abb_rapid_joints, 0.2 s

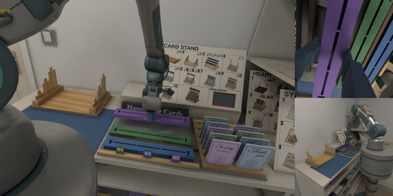R joints 48 49 106 -4 29 -113, 368 -389 67, -7 2 -100, -93 36 8, 51. Torso joints 359. Base. Camera -216 -193 478, 86 -25 -45, -24 -97 8
MoveAbsJ [47.9,49.4,105.6,-4.4,28.7,-112.9], vmax, fine, tool0;
g_MoveTo 51.2;
Set_torso [358.8];
Set_base [0.0,0.0,0.0];

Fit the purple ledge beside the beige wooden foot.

MoveAbsJ [43.0,46.5,108.2,-3.4,29.5,-109.0], vmax, fine, tool0;
g_MoveTo 40.4;
Set_base [0.0,-0.1,0.0];
